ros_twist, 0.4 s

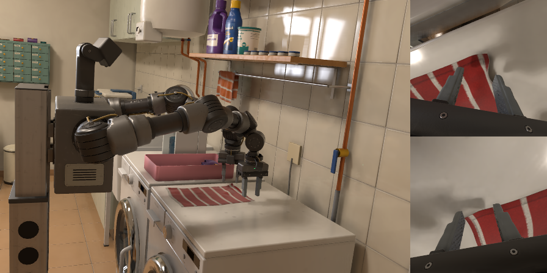R 674 -100 891, 3 0 -100, -100 0 -3, 46. L 668 84 891, 2 -2 -100, 85 -52 3, 46. Base. Camera -46 -1429 1375, 35 92 -18, 94 -34 8

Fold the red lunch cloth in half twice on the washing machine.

right_twist: {linear: {x: -0.010, y: 0.004, z: 0.064}, angular: {x: 0.00, y: -0.04, z: 0.00}}
right_gripper: {position: 0.046}
left_twist: {linear: {x: -0.007, y: 0.005, z: 0.063}, angular: {x: -0.01, y: -0.04, z: 0.36}}
left_gripper: {position: 0.046}
cmd_vel: {linear: {x: 0.000, y: 0.000}, angular: {z: 0.000}}
